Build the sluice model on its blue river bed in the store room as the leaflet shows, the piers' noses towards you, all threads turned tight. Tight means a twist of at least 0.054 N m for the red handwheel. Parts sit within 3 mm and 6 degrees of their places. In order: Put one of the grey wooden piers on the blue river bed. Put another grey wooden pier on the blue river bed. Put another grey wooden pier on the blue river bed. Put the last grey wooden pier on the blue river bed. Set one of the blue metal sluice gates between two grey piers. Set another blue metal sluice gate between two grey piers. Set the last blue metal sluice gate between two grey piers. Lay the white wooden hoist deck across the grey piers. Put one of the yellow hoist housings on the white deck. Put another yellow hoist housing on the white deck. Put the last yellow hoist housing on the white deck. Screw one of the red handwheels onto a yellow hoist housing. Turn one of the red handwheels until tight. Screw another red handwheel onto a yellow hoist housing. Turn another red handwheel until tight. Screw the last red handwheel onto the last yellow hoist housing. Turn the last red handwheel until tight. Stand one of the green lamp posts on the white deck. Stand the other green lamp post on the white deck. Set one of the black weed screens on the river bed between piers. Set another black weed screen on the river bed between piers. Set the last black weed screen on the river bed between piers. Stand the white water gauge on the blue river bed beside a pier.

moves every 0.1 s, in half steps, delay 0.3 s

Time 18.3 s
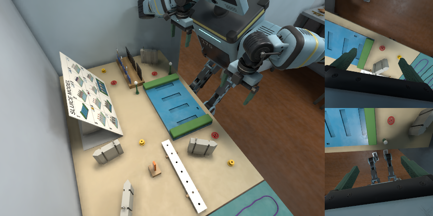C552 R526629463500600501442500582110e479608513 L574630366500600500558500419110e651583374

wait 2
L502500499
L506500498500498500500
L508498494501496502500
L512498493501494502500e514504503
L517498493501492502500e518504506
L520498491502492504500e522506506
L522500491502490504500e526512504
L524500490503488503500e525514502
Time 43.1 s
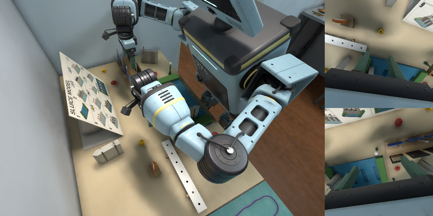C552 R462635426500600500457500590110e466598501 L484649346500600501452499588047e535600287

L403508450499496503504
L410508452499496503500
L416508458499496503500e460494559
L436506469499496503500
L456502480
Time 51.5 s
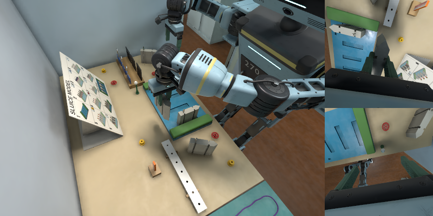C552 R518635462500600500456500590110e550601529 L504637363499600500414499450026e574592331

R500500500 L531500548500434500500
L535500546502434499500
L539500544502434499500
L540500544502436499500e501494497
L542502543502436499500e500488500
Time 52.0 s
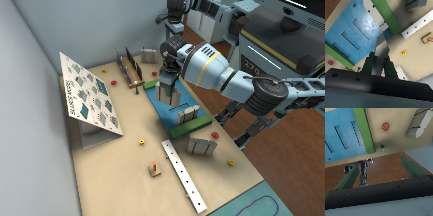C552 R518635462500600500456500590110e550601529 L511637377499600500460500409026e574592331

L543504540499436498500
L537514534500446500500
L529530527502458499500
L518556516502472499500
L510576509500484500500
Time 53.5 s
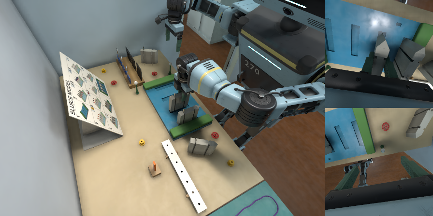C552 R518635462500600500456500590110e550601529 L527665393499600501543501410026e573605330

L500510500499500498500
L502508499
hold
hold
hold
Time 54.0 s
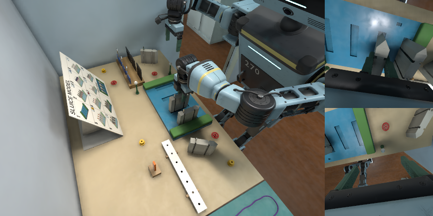C552 R518635462500600500456500590110e550601529 L527667393500600501543501410026e573606331

L499500503
hold
hold
L500498500
hold
hold
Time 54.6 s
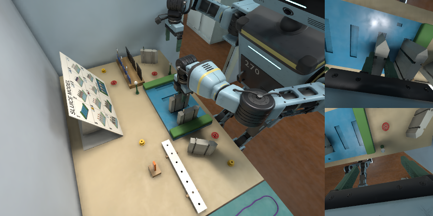C552 R518635462500600500456500590110e550601529 L527667393500600501543501410026e573606331

L500504500
L500510500
L500514500
L500512500
L500508500
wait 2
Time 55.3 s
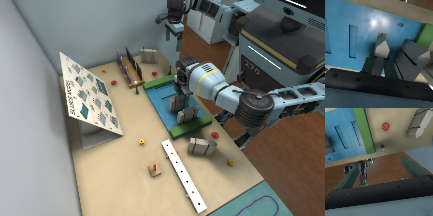C552 R518635462500600500456500590110e550601529 L527670393500600500543500410026e573607331

hold
L500500500500500500515
hold
hold
hold
hold
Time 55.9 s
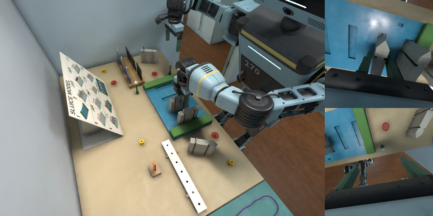C552 R518635462500600500456500590110e550601529 L527670393500600501543500410041e573608331

hold
R492502508500504500500 L500486500
R482504519500508500500 L500468500
R466510532500514500500 L501442502
R452516545500520500492 L501422502e500454500
R443522555500524500500 L504422494e503452492
R437526562500526500486 L511436484
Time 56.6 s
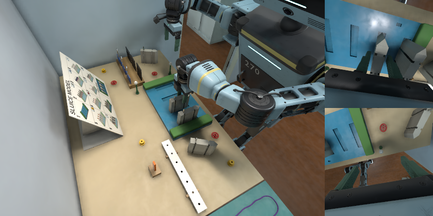C552 R515636465500600500460500592110e551601530 L527665393500600501543500410041e573606331

R435530563501528502500 L523458468
R435532563503528501484 L537476449
R436536560502528499500 L549484431
R438540559500526500484 L559486418e541490408
R445540554501524502500 L561488415e548488410
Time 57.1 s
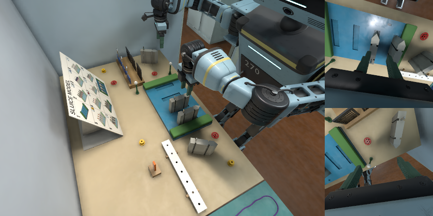C552 R498643481500600500484500599085e554602532 L531648388500600501543501410041e575596326

R452534545501520502494 L562490417
R465526530501514502500 L562490417
R479516518501508502500 L561490415
R491506508501504502500 L560488418
L562488417e577492430
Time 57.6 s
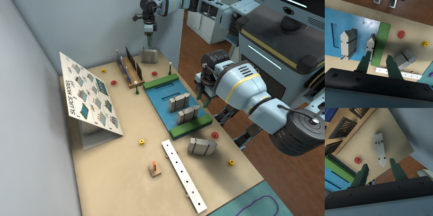C552 R484653496501600500506500600056e552603531 L547645366499600501543501410041e586594302

L560488418
L560488418
L561488415
L561488415
L560488418
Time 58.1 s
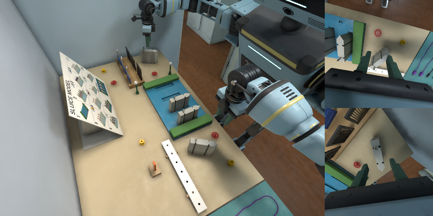C552 R482654498500600501508499600056e551604530 L563641342499600501543501410041e606594281

L559488420
L560488418e606504474
L560488418e608502482
R500500500 L557490421e600506490
Re500496500 L551490430e587506495
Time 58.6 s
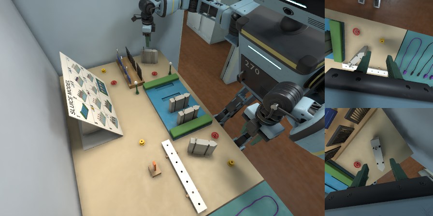C552 R482654498500600501508499600056e551604530 L580638319499600500543501410041e634595268

L537492449
L523494466
L511500484
hold
L500500500
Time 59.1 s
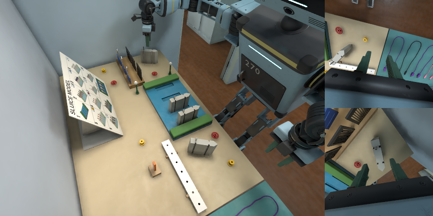C552 R482654498500600501508499600056e551603530 L593635301500600500543500410041e659597266

hold
R500502500
R504510500
R506524499499500498500
R506544499
R504562500498500501500
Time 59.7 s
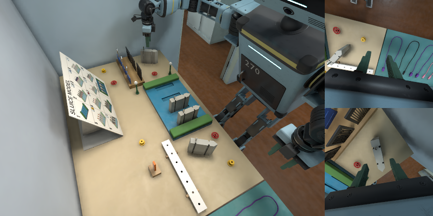C552 R482655498500600501508499600056e551603530 L594635299500600500543500410041e662597266

R503566501
R500558500
R497542499
R500526500
R500514500
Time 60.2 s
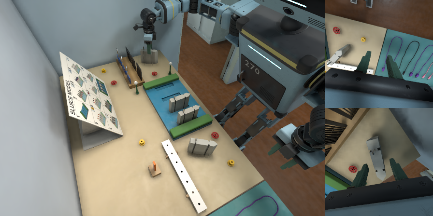C552 R483669498500600500508500600056e552605531 L594635299500600500543500410041e661597266

R500504500
hold
R500500500500500500460
R500500500500500500460
R500500500500500500460
R500500500500500500466
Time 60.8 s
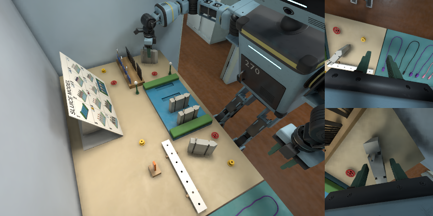C552 R483674498500600500508500600056e551606530 L594635299500600500543500410041e661597266

hold
hold
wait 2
R500484500
R502466499
R501442497
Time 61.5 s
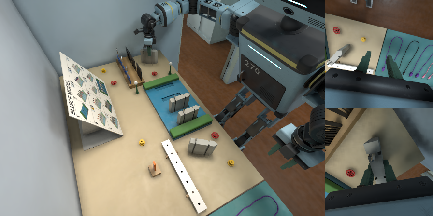C552 R483674498500600500508500600026e551606530 L594635299500600500543500410041e661597266

R504428494500498500500
R510436478500494500500
R517458458500490500500
R524480435500486500500
R534494416500480500500
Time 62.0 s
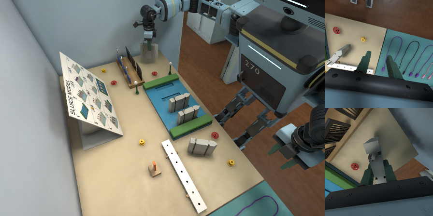C552 R484661496500600500507500600026e552604531 L594635299500600500543500410041e661597266

R537500404500476500500
R539500398500476500500e468498477
R540502400500478500500e466500471
R540500400500478500500e461502465
R542502399499476498500e459508461
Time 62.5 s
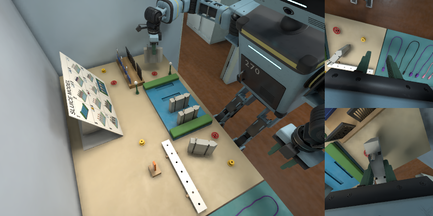C552 R492658475500600500489500599026e549605528 L594635299500600500543500410041e661597266

R540500400497476499500e455508452
R539502403500476500500e456510449
R535502409500478500500e457506445
R528514429500484500500
R519528453500490500500
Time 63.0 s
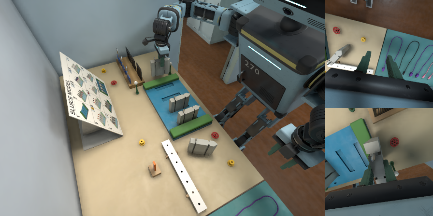C552 R503658447500600500468500595026e538606518 L594635299500600500543500410041e661597266

R510532474498494501500
R504530489
R502518499
hold
R500498500
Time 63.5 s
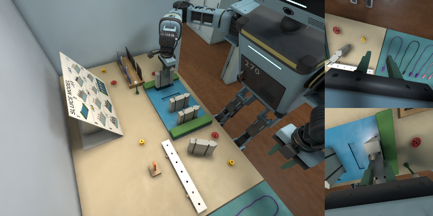C552 R509664433500600500457500590026e530609507 L594635299500600500543500410041e661597266

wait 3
R498504501
R498510501
R498512501502498499500
R498510501
R498506501
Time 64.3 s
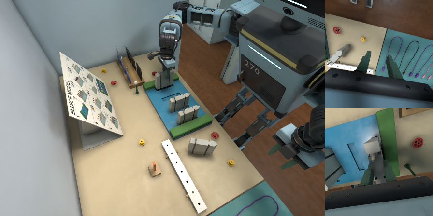C552 R509666433500600499457500590026e530610507 L594635299500600500543500410041e661597266

hold
R500500500
hold
hold
R500504500
R500512500
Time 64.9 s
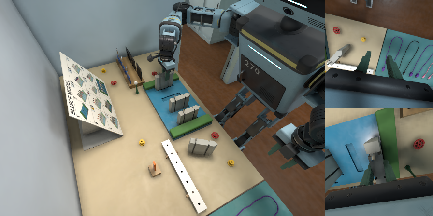C552 R508668433500600500456500590026e530611507 L594635299500600500543500410041e661597266

R500514500
R500512500
R500508500
hold
hold
R500500500
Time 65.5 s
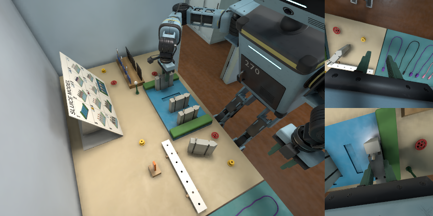C552 R508671433500600500456500590026e530612507 L594635299500600500543500410041e661597266

R500500500500500500514
hold
hold
hold
hold
hold
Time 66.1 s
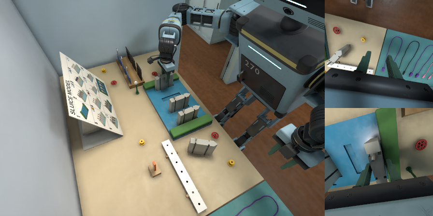C552 R508671433500600500456500590040e530612506 L594635299500600500543500410041e661597266

L500490500
L501480497
L506490484
L512506473
L513514468
L510512472
L507508486
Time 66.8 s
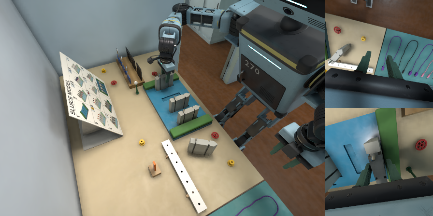C552 R508671433500600500456500590040e530612506 L594633298500600500543500410041e662597266

hold
L500500500
hold
hold
hold
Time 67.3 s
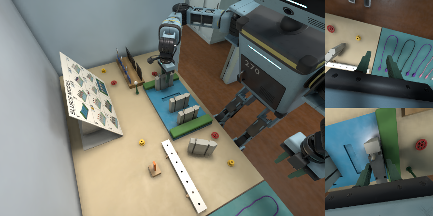C552 R508671433500600500456500590040e530612506 L597635292500600500543500410041e667598266

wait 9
R500496500
R500484500
R500466500
R500438500
R502418499
R508424492500502500500
R514442481500504500500e489474485
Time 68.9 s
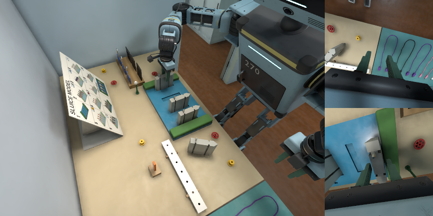C552 R508667433500600500456500590040e529611507 L597635292500600500543500410041e667598266

R525468461501508497500
R539490440501512497500
R550500420500514500500
R555504409500516500500
R555506405500516500500
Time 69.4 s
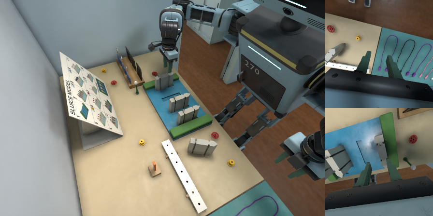C552 R511651428501600500459500591040e527604503 L597635292500600500543500410041e667599266

R555506405500516500500e474498404
R552504404499518498500e481496399
R549502401497518499504e488498396
R546504400500516500500
R544504399500516500507
